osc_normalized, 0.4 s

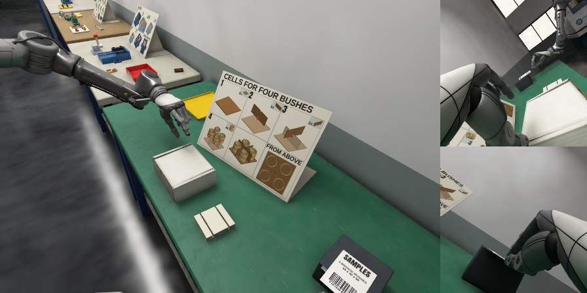R 496 -562 83, 86 -8 -50, 50 -5 87, 0, tips 18 48 134, 19 59 136, 7 49 67, -11 47 60. L 637 15 133, -5 -57 -82, 7 82 -57, 44, tips 12 -9 134, 16 -92 135, 7 -47 81, -11 -43 71. Base. Camera 225 -533 624, 58 52 -63, 67 -74 0

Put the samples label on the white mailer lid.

[-0.001, -0.025, 0.002, -0.002, 0.004, -0.001, 1.00, 0.000, 0.000, 0.000, 0.000, 0.000, 0.000, 0.000, 0.000, 0.000, 0.000, 0.000, 0.000, 0.000, 0.000, 0.000, 0.000, 0.000, 0.000, 0.15, 0.000, 0.000, 0.000, 0.000, 0.000, 0.000, 0.000, 0.000, 0.000, 0.000, 0.000, 0.000, 0.000, 0.000, 0.000]
